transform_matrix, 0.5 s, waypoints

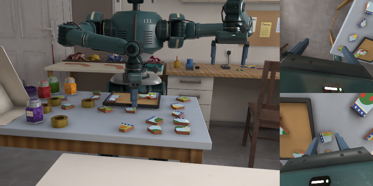R 457 15 45, 0 0 -100, 99 16 0, 57. L 397 391 202, 0 0 -100, 0 -100 0, 110. Base. Camera 1405 65 343, -96 -3 -27, -3 100 2
right matrix: -0.156 0.988 0.001 0.457 0.988 0.156 -0.001 0.015 -0.001 0.001 -1.000 0.045; gripper: 0.057
left matrix: 1.000 0.001 0.000 0.397 0.001 -1.000 0.000 0.391 0.000 0.000 -1.000 0.202; gripper: 0.110
base: 0.000 0.000 0.000

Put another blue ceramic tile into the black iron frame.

right matrix: -0.148 0.989 0.002 0.457 0.989 0.148 -0.001 0.014 -0.002 0.002 -1.000 0.021
